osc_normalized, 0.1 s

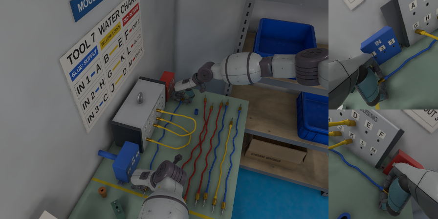R 843 -396 -1, 1 0 -100, 94 35 1, 5, tips 24 38 133, 27 73 135, 9 55 93. L 661 115 -1, 0 -1 -100, -94 -33 0, 4, tips 24 -39 133, 27 -73 135, 9 -55 93. Base. Camera 317 415 961, 43 -53 -73, -78 -62 0

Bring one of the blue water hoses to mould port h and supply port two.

[0.000, 0.000, 0.000, 0.000, 0.000, 0.000, 1.00, 0.003, 0.010, -0.003, 0.003, -0.010, -0.006, 0.000, -0.003, -0.006, 0.000, -0.001, -0.002, 0.000, 0.000, 0.000, 0.98, 0.002, -0.020, -0.008, 0.004, 0.013, -0.010, 0.000, 0.003, -0.013, 0.000, 0.000, 0.000]
